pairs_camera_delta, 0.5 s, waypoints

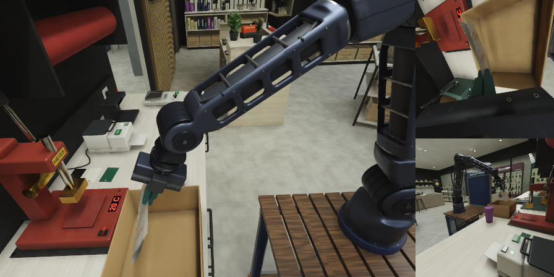R -147 149 546, -41 76 50, 91 30 28, 2. Camera 1586, -3 -82 -57

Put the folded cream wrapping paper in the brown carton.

position x=-5 y=+115 z=+81 rotation rx=-0.1 ry=-0.3 rz=+0.6 grip=-2
